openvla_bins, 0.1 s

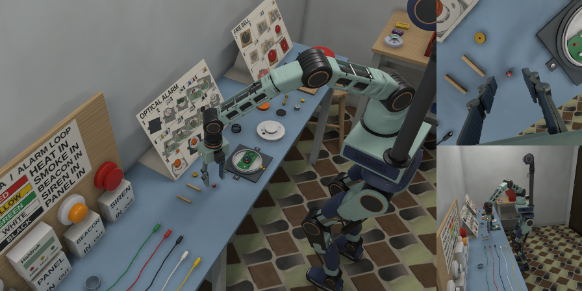R -15 117 1551, 1 70 71, 85 -38 36, 54. Base. Camera 2046, -1 -70 -71

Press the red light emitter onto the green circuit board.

128 131 131 128 117 117 53 128 128 128
